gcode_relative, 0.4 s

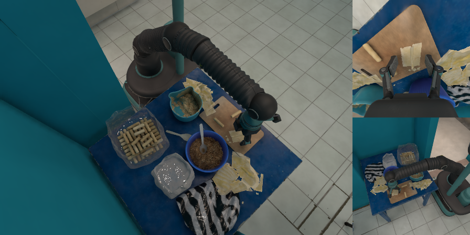R 88 694 30, 0 0 -100, 51 86 0, 66. Camera 422 738 764, -24 -33 -91, -76 65 -4

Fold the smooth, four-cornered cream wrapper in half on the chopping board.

G91 G1 X-0.2 Y-0.2 Z-12.5
